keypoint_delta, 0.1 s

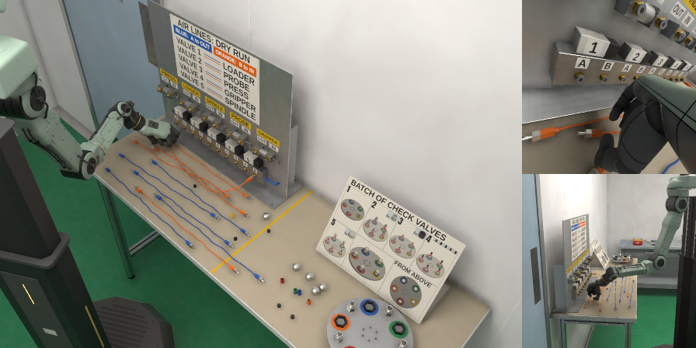R -402 1435 1653, 11 98 18, 99 -11 0, 14, tips 22 33 129, 23 80 130, 8 53 89, -13 48 80. Base. Camera 1464, 0 70 71, 100 0 0

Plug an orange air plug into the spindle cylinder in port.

R501512513493500500502500500t500500500i499500500m500500500r500500500 B500500500
